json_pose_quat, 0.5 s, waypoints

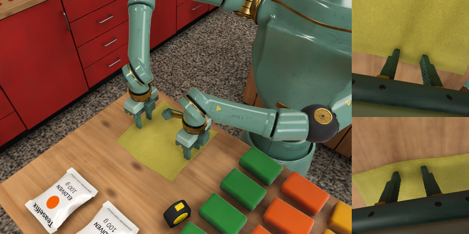R 502 -341 13, 0 0 -100, -100 -4 0, 40. L 494 -140 13, 0 0 -100, -100 -3 0, 40. Camera 914 146 750, -50 -42 -75, -64 76 0
{"right": {"position": [0.502, -0.341, 0.013], "rotation": [0.001, 0.722, -0.692, 0.002], "gripper": 0.040}, "left": {"position": [0.494, -0.140, 0.013], "rotation": [0.001, 0.717, -0.697, 0.002], "gripper": 0.040}}

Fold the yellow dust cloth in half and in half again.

{"right": {"position": [0.501, -0.342, 0.009], "rotation": [0.002, 0.720, -0.694, 0.001], "gripper": 0.020}, "left": {"position": [0.495, -0.140, 0.009], "gripper": 0.030}}
